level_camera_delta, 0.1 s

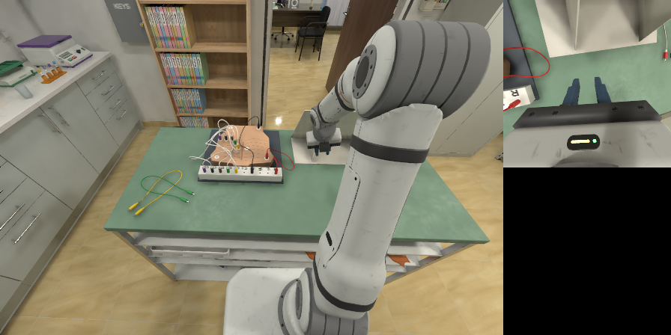R 280 538 567, 27 92 26, 96 -25 -11, 28. Base. Head 0 48. Camera 690, 0 74 67, 100 0 0

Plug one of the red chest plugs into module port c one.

R556505495492504501500 B500500500
